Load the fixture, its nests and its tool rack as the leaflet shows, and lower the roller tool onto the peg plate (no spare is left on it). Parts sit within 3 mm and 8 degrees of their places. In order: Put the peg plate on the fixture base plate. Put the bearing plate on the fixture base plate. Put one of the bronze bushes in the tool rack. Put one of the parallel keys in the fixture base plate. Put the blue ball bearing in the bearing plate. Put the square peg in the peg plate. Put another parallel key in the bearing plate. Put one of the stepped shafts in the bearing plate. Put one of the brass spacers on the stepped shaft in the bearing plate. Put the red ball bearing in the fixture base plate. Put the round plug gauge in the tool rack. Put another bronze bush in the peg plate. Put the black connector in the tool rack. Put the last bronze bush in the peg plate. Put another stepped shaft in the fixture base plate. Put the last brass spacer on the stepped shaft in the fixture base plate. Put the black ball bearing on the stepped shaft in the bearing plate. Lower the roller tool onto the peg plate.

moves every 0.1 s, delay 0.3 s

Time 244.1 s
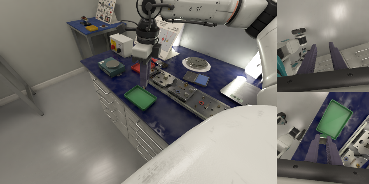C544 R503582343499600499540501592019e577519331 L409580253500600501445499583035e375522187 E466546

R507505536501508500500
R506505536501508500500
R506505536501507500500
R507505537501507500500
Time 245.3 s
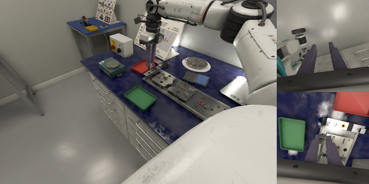C544 R512589391499600499569501572019e565523336 L409580253500600501445499583035e375522187 E466546

R499515511
R499511506
R499506502
hold
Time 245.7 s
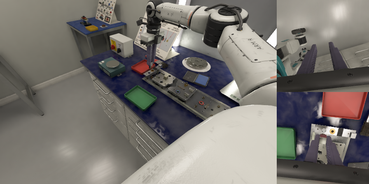C544 R514595401500600499573500569019e554527338 L409580253500600501445499583035e375522187 E466546

hold
hold
R500501500
R500503500
R500504500500501500500
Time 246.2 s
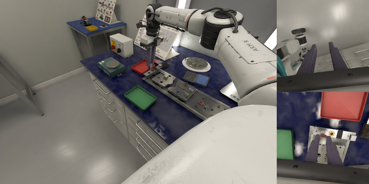C544 R513597402500600500573500569019e553528338 L409580253500600501445499583035e375522187 E466546

R500505500
R500506500
R500508500
R499508500
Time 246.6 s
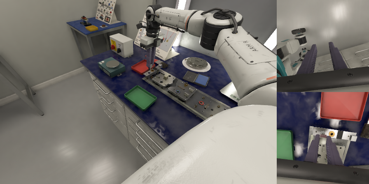C544 R513598402500600500573500568019e553529338 L409580253500600501445499583035e375522187 E466546

R499507500
R499506500
R500506500
R500504500
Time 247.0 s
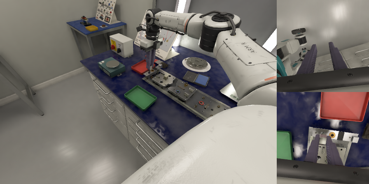C544 R513602402500600500573500568019e553530338 L409580253500600501445499583035e375522187 E466546

R500503500
hold
hold
hold
